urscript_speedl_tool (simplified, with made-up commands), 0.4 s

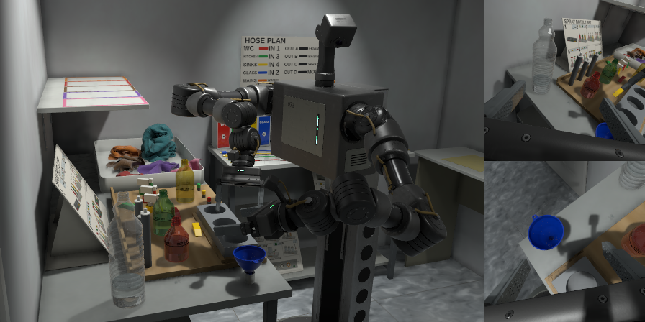R 2 515 1251, -7 82 -57, -99 0 12, 107. L -9 440 995, -83 31 46, 49 0 87, 110. Base. Camera 695, 1 29 96, 100 -2 0

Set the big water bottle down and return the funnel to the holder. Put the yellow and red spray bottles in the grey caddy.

right: speedl(in_tool([-0.062, 0.113, -0.120, -0.02, -0.24, 0.03]), a=5)
right: rq_move(20)
left: speedl(in_tool([0.000, 0.000, 0.000, 0.00, 0.00, 0.00]), a=5)
left: rq_move(0)
set_base([0.000, 0.000, 0.000])
